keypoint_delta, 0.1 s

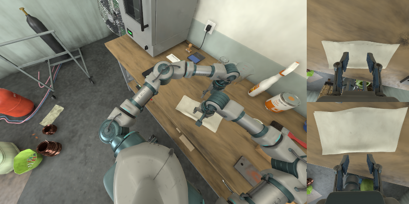R 281 591 223, 9 99 12, 83 -1 -55, 47. L 354 591 336, -4 100 -7, 84 0 -55, 48. Base. Camera 1589, 0 89 46, 100 0 0

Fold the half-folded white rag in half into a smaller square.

R503520496500499501500499502 L500519493500499499501499500
